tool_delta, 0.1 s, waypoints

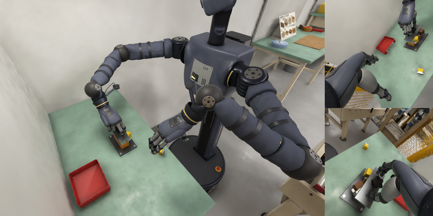R -229 618 525, -1 100 1, 70 1 -71, 56, tips 15 11 124, 24 82 125, 7 82 125, -10 40 66, -21 39 60. L 17 474 340, 0 100 0, 98 0 19, 96, tips 15 12 123, 21 -106 124, 4 -106 125, -13 -107 122, -28 -104 102. Base. Camera 737, -1 68 74, 100 1 0

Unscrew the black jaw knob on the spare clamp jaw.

R501501499499500561499t500499500i500500500m500500500r500500500l500500500 L500501500 B500500500
